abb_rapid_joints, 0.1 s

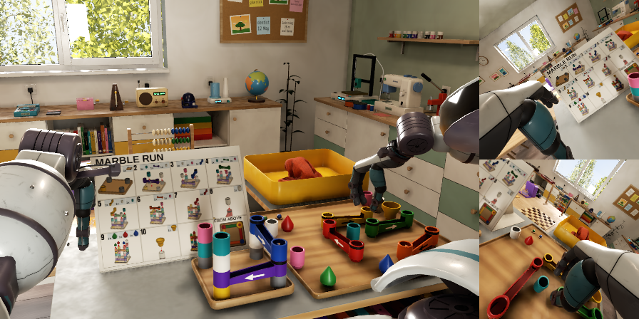R joints 148 67 -106 120 68 -69 61, 722 -298 131, 0 1 -100, 100 -5 0, 34, tips 21 31 153, 34 85 155, 9 85 155. L joints 116 74 -62 101 81 -59 12, 807 445 206, 20 -6 -98, -94 26 -21, 119, tips 22 14 152, 30 -130 154, 6 -130 154. Torso joints 273. Camera -97 578 604, 83 -47 -29, -49 -87 1
T_ROB_R: MoveAbsJ [148.3,67.4,-106.0,120.3,67.8,-69.0,60.8], vmax, fine, tool0;
T_ROB_R: g_MoveTo 34.0;
T_ROB_R: Set_thumb [21.4,30.8,152.9];
T_ROB_R: Set_index [33.6,85.2,154.6];
T_ROB_R: Set_middle [8.7,85.2,154.6];
T_ROB_L: MoveAbsJ [115.5,73.7,-62.1,100.6,80.8,-59.4,12.1], vmax, fine, tool0;
T_ROB_L: g_MoveTo 119.0;
T_ROB_L: Set_thumb [21.5,13.6,151.9];
T_ROB_L: Set_index [29.9,-129.6,153.6];
T_ROB_L: Set_middle [5.8,-130.1,154.5];
Set_torso [272.8];

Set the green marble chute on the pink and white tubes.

T_ROB_R: MoveAbsJ [147.3,72.7,-106.6,117.1,68.4,-65.7,52.8], vmax, fine, tool0;
T_ROB_R: g_MoveTo 33.8;
T_ROB_R: Set_thumb [21.3,30.9,152.9];
T_ROB_R: Set_index [33.6,84.5,154.6];
T_ROB_R: Set_middle [8.7,85.1,154.6];
T_ROB_L: MoveAbsJ [115.4,73.6,-62.2,100.5,80.7,-59.3,12.1], vmax, fine, tool0;
Set_torso [274.1];
